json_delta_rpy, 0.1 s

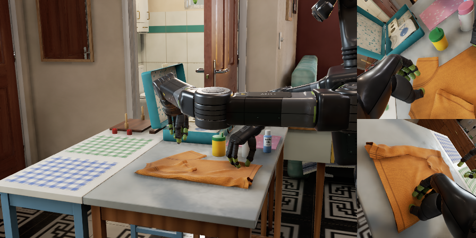R 380 -42 16, 1 1 -100, 78 62 2, 19, tips 16 30 124, 21 64 125, 4 65 125, -13 59 122, -27 61 109. L 594 -24 91, 0 1 -100, -9 100 1, 31, tips 15 -24 124, 21 -70 125, 4 -69 125, -13 -70 122, -28 -72 109. Base. Camera 97 1230 460, 36 -91 -22, -93 -37 -2

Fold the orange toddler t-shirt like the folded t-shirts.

{"right": {"position": {"x": 0.8, "y": 1.5, "z": 0.0}, "grip": 0.22}, "base": {"forward": 0.0, "left": -2.2, "turn_left": -0.1}}
